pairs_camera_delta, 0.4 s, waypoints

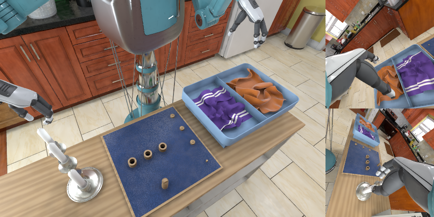R -351 26 507, -1 66 75, 100 6 -4, 35, tips 15 22 124, 24 72 125, 7 72 125. L 311 -270 693, -2 66 76, -69 -55 46, 96, tips 15 12 123, 21 -106 124, 4 -106 125. Base. Camera 713, 2 -66 -75

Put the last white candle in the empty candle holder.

R: position x=+25 y=-80 z=+39 rotation rx=-0.1 ry=-0.2 rz=+0.2 grip=+1 thumb thumb_x=+0 thumb_y=+0 thumb_z=+0 index index_x=+0 index_y=+0 index_z=+0 middle middle_x=+0 middle_y=+0 middle_z=+0 | L: position x=+0 y=-1 z=+0 | base forward=+0 left=+0 turn_left=+0.0
